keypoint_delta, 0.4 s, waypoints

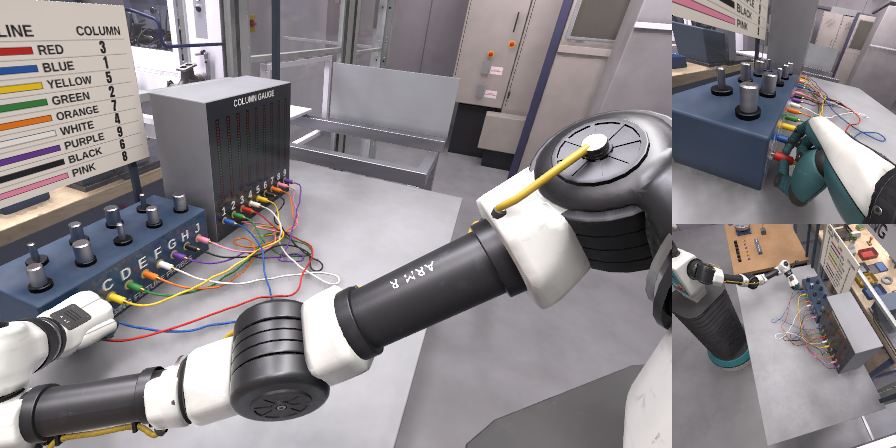R -375 474 446, -34 85 40, 42 -24 88, 1, tips 17 36 106, 18 57 108, 6 45 63, -10 43 56, -22 42 51. Base. Camera 515, 4 48 87, 100 -8 0

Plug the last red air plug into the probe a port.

R489497502500498503497500496t503518490i504482488m500500500r500499500l501500500 B500500500
